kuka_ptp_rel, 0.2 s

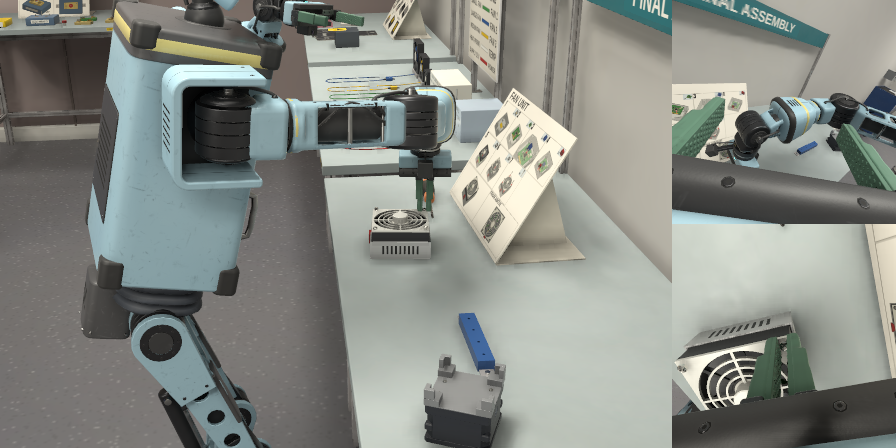R joints 99 -1 -101 64 -90 78 -1, 510 45 78, 0 0 -100, 92 -40 0, 8. L joints 44 47 13 134 -79 64 3, 386 216 460, 49 -87 -7, -86 -49 14, 110. Torso joints 488. Base. Camera -220 -1513 756, 29 87 -39, 94 -33 -2

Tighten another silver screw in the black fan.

R: PTP_REL {A1 -0.03, A2 0.01, A3 0.21, A4 0.03, A5 -0.19, A6 0.12, A7 23.99}
R: GRIP(0.0)
